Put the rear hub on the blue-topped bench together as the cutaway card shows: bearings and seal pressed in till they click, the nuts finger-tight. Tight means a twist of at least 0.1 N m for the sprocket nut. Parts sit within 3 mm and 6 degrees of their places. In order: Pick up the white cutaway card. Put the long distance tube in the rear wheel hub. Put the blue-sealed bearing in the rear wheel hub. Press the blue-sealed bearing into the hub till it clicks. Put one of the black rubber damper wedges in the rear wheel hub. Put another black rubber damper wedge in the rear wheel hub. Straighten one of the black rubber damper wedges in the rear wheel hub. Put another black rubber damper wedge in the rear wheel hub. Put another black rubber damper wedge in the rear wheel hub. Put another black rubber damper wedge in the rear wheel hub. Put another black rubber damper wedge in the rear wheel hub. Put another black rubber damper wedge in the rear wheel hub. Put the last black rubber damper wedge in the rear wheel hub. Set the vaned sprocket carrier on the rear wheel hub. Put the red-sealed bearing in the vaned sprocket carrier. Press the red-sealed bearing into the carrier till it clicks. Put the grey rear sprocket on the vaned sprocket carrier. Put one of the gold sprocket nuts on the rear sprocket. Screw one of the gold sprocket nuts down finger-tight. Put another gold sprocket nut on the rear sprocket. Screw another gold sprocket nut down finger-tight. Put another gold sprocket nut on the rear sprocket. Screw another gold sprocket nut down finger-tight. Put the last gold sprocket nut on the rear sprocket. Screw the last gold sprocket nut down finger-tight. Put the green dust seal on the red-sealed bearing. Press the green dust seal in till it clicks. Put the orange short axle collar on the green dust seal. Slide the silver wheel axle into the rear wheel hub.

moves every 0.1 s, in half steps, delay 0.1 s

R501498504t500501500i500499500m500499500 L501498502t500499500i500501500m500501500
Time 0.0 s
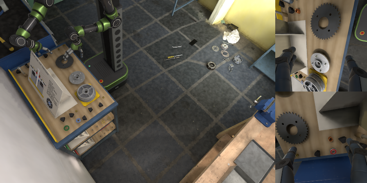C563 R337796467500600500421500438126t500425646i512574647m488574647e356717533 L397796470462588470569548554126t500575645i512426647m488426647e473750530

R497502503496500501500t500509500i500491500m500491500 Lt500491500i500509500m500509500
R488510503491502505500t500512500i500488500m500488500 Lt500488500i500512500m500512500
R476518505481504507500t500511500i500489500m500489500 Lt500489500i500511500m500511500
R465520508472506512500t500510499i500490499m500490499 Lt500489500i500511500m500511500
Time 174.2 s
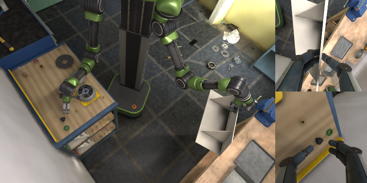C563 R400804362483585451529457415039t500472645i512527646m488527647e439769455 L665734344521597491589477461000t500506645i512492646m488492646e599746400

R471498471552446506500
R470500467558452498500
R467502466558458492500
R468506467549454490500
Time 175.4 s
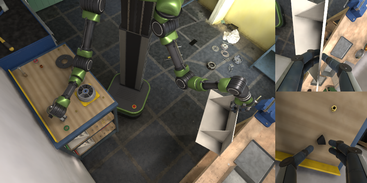C563 R389812351500600501591500459039t500472645i512527646m488527647e430750426 L665734344521597491589477461000t500506645i512492646m488492646e599746400

hold
hold
hold
hold
R499510504498500501500
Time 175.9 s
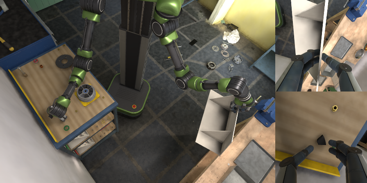C563 R389813351500600501592500460039t500472645i512527646m488527647e430750426 L665734344521597491589477461000t500506645i512492646m488492646e599746400

R499524504
R500534506
R501534504
R501532504
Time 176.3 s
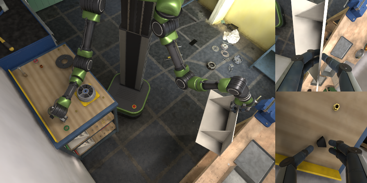C563 R389817351500600500592500460039t500472645i512527646m488527647e431750426 L665734344521597491589477461000t500506645i512492646m488492646e599746400

R499528504
R499518504
hold
hold
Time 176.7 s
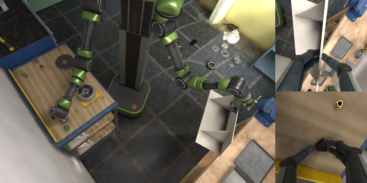C563 R389822351500600500592500460039t500472645i512527646m488527647e430750426 L665734344521597491589477461000t500506645i512492646m488492646e599746400

hold
Rt500505500i500495500m500495500
hold
Rt500505500m500495500
Rt500505500i500495500m500495500
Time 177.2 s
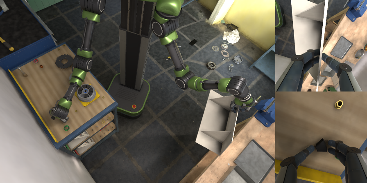C563 R389822351500600500592500460032t500475645i512524646m488524647e430750426 L665734344521597491589477461000t500506645i512492646m488492646e599746400

Rt500505500i500496500m500495500
Rt500505500i500496500m500495500
Rt500501500i500495500m500500499
Rt500502499i500499499m500498499
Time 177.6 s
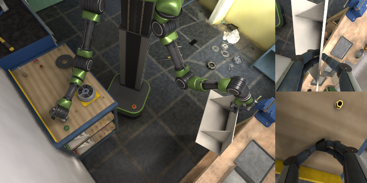C563 R389822351500600500592500460024t500479646i512520647m488520647e430750426 L665734344521597491589477461000t500506645i512492646m488492646e599746400

Rt500507497i500496498m500494498
Rt500513495i500493497m500490497
R499498502t500513495i500491497m500489497
hold
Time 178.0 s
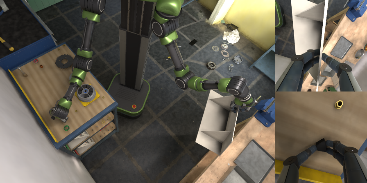C563 R389822351500600500592500460022t500481645i512520646m488520646e430750426 L665734344521597491589477461000t500506645i512492646m488492646e599746400

Ri500490497
hold
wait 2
R499496502 L499492502
R499486502e499486498 L499484504e499486498
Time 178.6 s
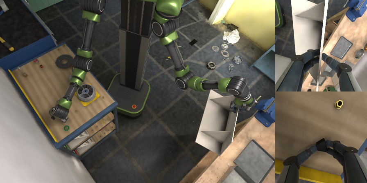C563 R389822351500600500592500460021t500481644i512519646m488520646e430750426 L665734344521597491589477461000t500506645i512492646m488492646e599746400

R499470502e499470498 L499468504e499472498
R499456504e499456498 L497452505e499456498
R499442504e500450500 L497440505e501446496
R499438504e500450500 L497434505e502442493
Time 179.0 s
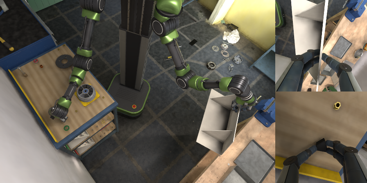C563 R389817351500600500592500460021t500481644i512519646m488520646e430746426 L665729344521597491589477461000t500506645i512492646m488492646e599743400

R499444502e499448498 L497442503e501446496
R499450502e499448496 L499448502e499450496
R499452502e499448496 L499450502e499452498
R499452502e499448496 L499450502e499452498
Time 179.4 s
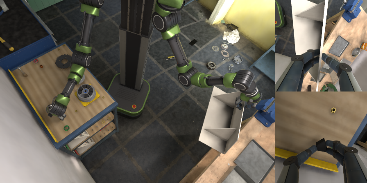C563 R389806351500600500592500460021t500481644i512519646m488520646e431736426 L665718344521597491589477461000t500506645i512492646m488492646e600731400

R499452504e499448498 L497448505e499452498
R499452504e499448496 L497450505e498452499
R499450504e499448498 L497446505e499450498
R499450502e499448496 L497448505e499450498
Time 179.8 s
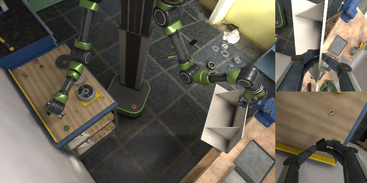C563 R389798351500600500592500460021t500481644i512519646m488520646e431727426 L665710344521597491589477461000t500506645i512492646m488492646e600723400

R499452502e499448496 L497450503e499452498
R499454502e499448496 L499452502e498452499
R499458502e499446496 L499456502e496454501
R499468504e498448494 L499464504e495460504
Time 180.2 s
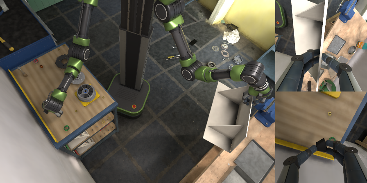C563 R389790351500600500592500460021t500481644i512519646m488520646e431719426 L665702344521597491589477461000t500506645i512492646m488492646e600714400

R499482504 L497478505
hold
hold
hold
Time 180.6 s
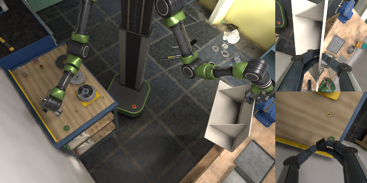C563 R389787351500600500592500460021t500481644i512519646m488520646e430715426 L665699344521597491589477461000t500506645i512492646m488492646e599712400

hold
hold
Rt500511497m500489496 B500499500
B496493500
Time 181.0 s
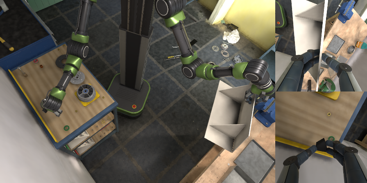C563 R389787351500600500592500460021t500481644i512519646m488520646e430715426 L665699344521597491589477461000t500506645i512492646m488492646e599712400

B490482501
B483470501
B477459501
R489496513 B472451501
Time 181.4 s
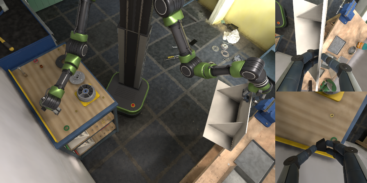C563 R384787357499600500592501460021t500481645i512519646m488519646e422716436 L660700351520598491590478461000t500506645i512492646m488492646e591712411

B470447501
B470447501
B472451501
R507498494500498500500 B476458501
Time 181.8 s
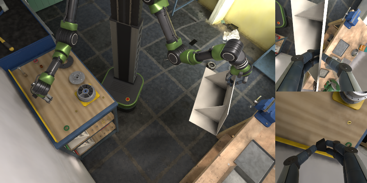C563 R367787376500600500592500460021t500481645i512519646m488519646e409715450 L643697371521597491590477462000t500506645i512492646m488492646e578712425

B482468501
B488480501
hold
hold
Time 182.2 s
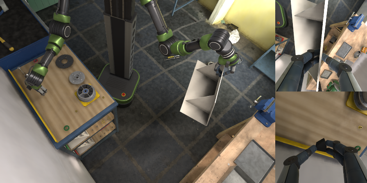C563 R357787388501600499592499461021t500481645i512519646m488519646e398715462 L632698383521597491590477462000t500506645i512492646m488492646e567712438

hold
hold
hold
hold
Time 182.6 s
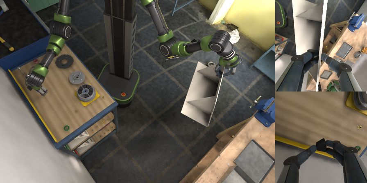C563 R359787386500600500592500461021t500481645i512519646m488519646e398715462 L634700381521597492590478462000t500506645i512492646m488492646e567712438

hold
hold
hold
hold
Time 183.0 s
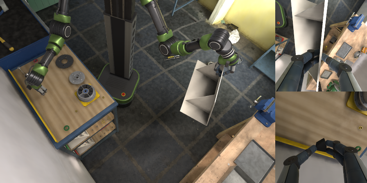C563 R357787388500600500592500461021t500481645i512519646m488519646e398715463 L633698383521597491590477462000t500506645i512492646m488492646e567712438

hold
hold
R510500507500510500500
R527504509500520500500
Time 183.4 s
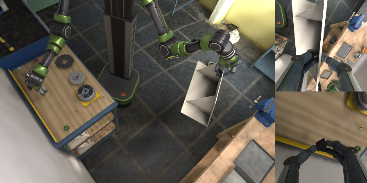C563 R358787387500600500592500461021t500481645i512519646m488519646e398715462 L634699382521597491590477462000t500506645i512492646m488492646e567712438

R551508511500536500500
R570510512499548498500
R582512512499560498500
R589512512499568498500
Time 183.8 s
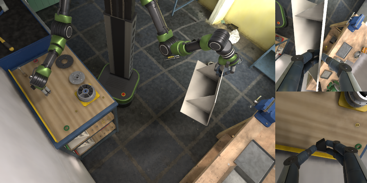C563 R365788388500600500583500445021t500481645i512519646m488519646e401715461 L633699383521597491590477462000t500506645i512492646m488492646e567712438

R589514514498570499500
R585512515496568499500
R573512517481556497500
R561510516464542498500
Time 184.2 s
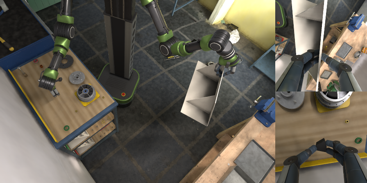C563 R382791390500600498554498416021t500481645i512519646m488519646e405714460 L634699382521597491590477462000t500506645i512492646m488492646e567712438

R557510519455538496500
R561508518457546494500
R567510516465556487500
R568512514476564482500
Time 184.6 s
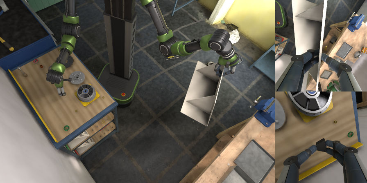C563 R394793392497596472525474407021t500481645i512519646m488519646e411729478 L633698383521597491590477462000t500506645i512492646m488492646e567712438

R570512512488568479500
R569512510498570478500
R573512509506568477500
R576512512517568479500
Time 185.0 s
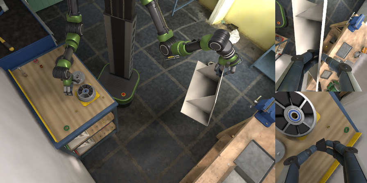C563 R407795393495594467482467408021t500481645i512519646m488519646e414731481 L633699382521597491590477462000t500506645i512492646m488492646e567712438

R574512510528558482500
R562512507537544485500
R543510505537524492500
R523510502532508495500
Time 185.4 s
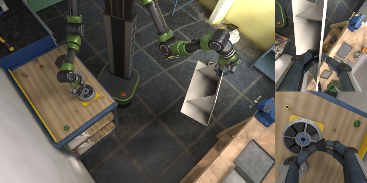C563 R420798395496599485449485415021t500481645i512519646m488519646e415725472 L633699383521597491590477462000t500506645i512492646m488492646e567712438

R507506502522500496500
hold
hold
hold
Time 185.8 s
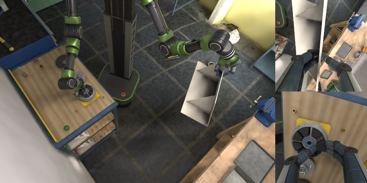C563 R422799395498600498448497415021t500481645i512519646m488519646e415720465 L633699382521597491590477462000t500506645i512492646m488492646e567712438

hold
hold
hold
hold
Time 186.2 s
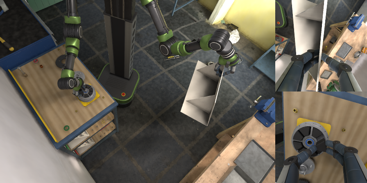C563 R422799395498600498448497415021t500481645i512519646m488519646e415720465 L633699383521597491590477462000t500506645i512492646m488492646e567712438

hold
hold
hold
hold
hold
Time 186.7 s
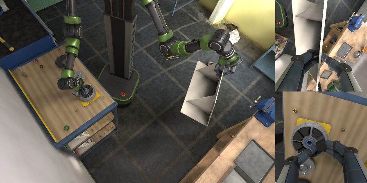C563 R422799395498600498448497415021t500481645i512519646m488519646e415720465 L633699382521597491590477462000t500506645i512492646m488492646e567712438

hold
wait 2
R497498505
hold
hold
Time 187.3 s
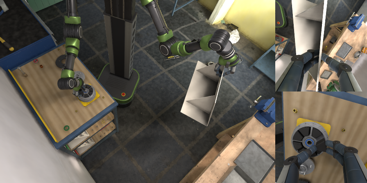C563 R422799395498600498448497415021t500481645i512519646m488519646e415720465 L633699382521597491590477462000t500506645i512492646m488492646e567712438

hold
R501508502500496500500
R502518501500494500500
R504524501502494499500m500490497
R501524504502494499500
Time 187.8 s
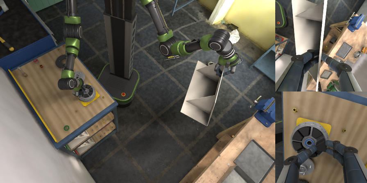C563 R422801395498600498449497414021t500481645i512519646m488519646e416719464 L633699383521597491590477462000t500506645i512492646m488492646e567712438

R499520502
R497516505
hold
R497502505
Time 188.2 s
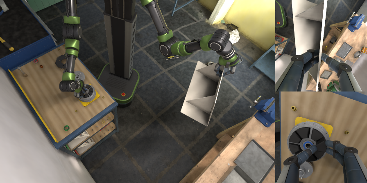C563 R422805394498600499452498412021t500481645i512519646m488519646e416716460 L633699382521597491590477462000t500506645i512492646m488492646e567712438

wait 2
Rt500509497i500493498m500493498
Rt500503499i500498499m500497499
Rt500499500i500501500m500501500
Rt500498500i500502500m500502500
Rt500497500i500503500m500503500
